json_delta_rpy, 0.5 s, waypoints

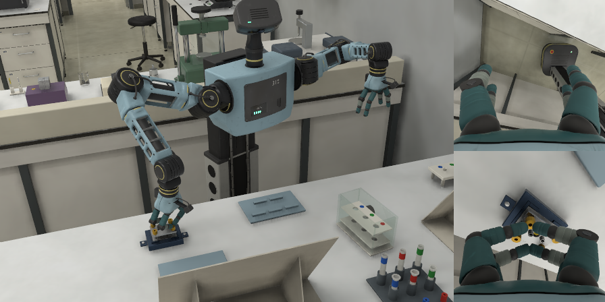R 236 -504 53, -13 -5 -99, 31 -95 0, 4, tips 19 -9 109, 19 12 110, -19 6 107, -19 -6 107. L 279 402 211, 0 0 -100, 0 -100 0, 112, tips 19 66 131, 19 -66 131, -19 -66 131, -19 66 131. Base. Camera 1361 -1053 988, -72 50 -48, 59 81 -4

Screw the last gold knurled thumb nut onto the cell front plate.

{"right": {"position": {"x": 7.8, "y": 23.6, "z": -0.7}, "rotation": {"roll": -0.1, "pitch": -0.1, "yaw": -76.3}, "grip": 0.00, "thumb": {"thumb_x": 0.0, "thumb_y": 5.8, "thumb_z": -3.8}, "index": {"index_x": 0.0, "index_y": -9.6, "index_z": -6.5}, "middle": {"middle_x": 0.0, "middle_y": -5.0, "middle_z": -3.6}, "ring": {"ring_x": 0.0, "ring_y": 5.0, "ring_z": -3.6}}, "left": {"position": {"x": 0.0, "y": 0.0, "z": 0.1}, "rotation": {"roll": 0.1, "pitch": -0.2, "yaw": -0.1}}, "base": {"forward": 0.3, "left": 0.0, "turn_left": 0.0}}
